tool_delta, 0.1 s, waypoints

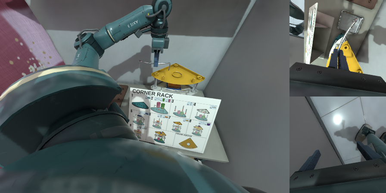R 236 943 -374, 3 100 -1, -94 3 34, 110. L 56 235 456, 0 100 0, 11 0 99, 4. Base. Head 52 46. Camera 1386, 0 72 70, 100 0 0

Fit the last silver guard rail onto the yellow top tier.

R500499499500500499500 L478498499501499499496 B499500500 E498500
